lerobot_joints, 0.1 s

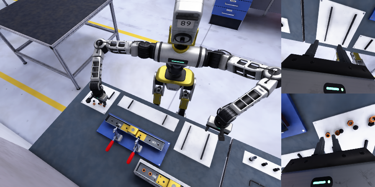R joints 102 92 -120 104 -95 72 29, 332 -477 50, 0 0 -100, -27 -96 0, 25. L joints 121 52 -125 105 -75 77 31, 434 261 173, 0 0 -100, -25 -97 0, 61. Torso joints 452. Base. Camera 855 -2 1067, -54 -18 -82, -25 97 -5
{"right_j1.pos": 101.6, "right_j2.pos": 91.7, "right_j3.pos": -119.9, "right_j4.pos": 104.0, "right_j5.pos": -95.0, "right_j6.pos": 72.2, "right_j7.pos": 29.1, "right_grip.pos": 22, "left_j1.pos": 120.6, "left_j2.pos": 52.2, "left_j3.pos": -124.8, "left_j4.pos": 105.3, "left_j5.pos": -74.7, "left_j6.pos": 76.5, "left_j7.pos": 31.2, "left_grip.pos": 55, "t1.pos": 451.7, "forward.pos": 0.0, "left.pos": 0.0, "turn_left.pos": 0.0}

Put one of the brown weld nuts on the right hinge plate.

{"right_j1.pos": 101.2, "right_j2.pos": 91.2, "right_j3.pos": -120.2, "right_j4.pos": 103.6, "right_j5.pos": -94.9, "right_j6.pos": 71.5, "right_j7.pos": 29.2, "right_grip.pos": 22, "left_j1.pos": 120.6, "left_j2.pos": 52.2, "left_j3.pos": -124.8, "left_j4.pos": 105.3, "left_j5.pos": -74.7, "left_j6.pos": 76.5, "left_j7.pos": 31.2, "left_grip.pos": 55, "t1.pos": 451.7, "forward.pos": 0.0, "left.pos": 0.0, "turn_left.pos": 0.0}
